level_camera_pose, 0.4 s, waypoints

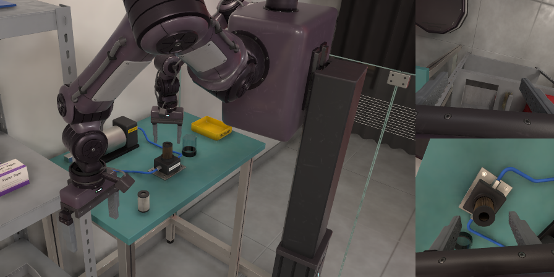R -105 698 1275, 1 100 0, -100 1 0, 72. L -203 574 646, 0 100 0, -50 0 -87, 110. Base. Camera 831, 3 47 88, 100 -6 0
R474675569501600500400501500072 L449644411500600500450500413110 B500500500

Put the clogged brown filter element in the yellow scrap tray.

R474686569500600500400500502032 L449643411500600500450500413110
